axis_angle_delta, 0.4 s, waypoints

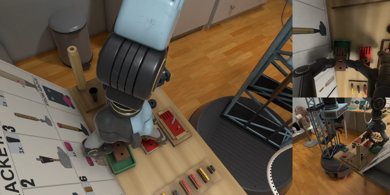R 593 -355 55, 10 -5 -99, -87 47 -11, 26, tips 0 -27 158, 30 111 167, 0 22 161, -30 111 167. Camera 744 -207 578, -49 -28 -83, -58 81 7

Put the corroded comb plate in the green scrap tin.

position: -0.3 0.1 -1.8; rotation: -0.59 -0.48 -0.65 0.7; gripper: 1.1; thumb: 0.0 0.6 -0.3; index: 0.0 0.0 0.0; middle: 0.0 -1.0 -0.5; ring: 0.0 0.0 0.0
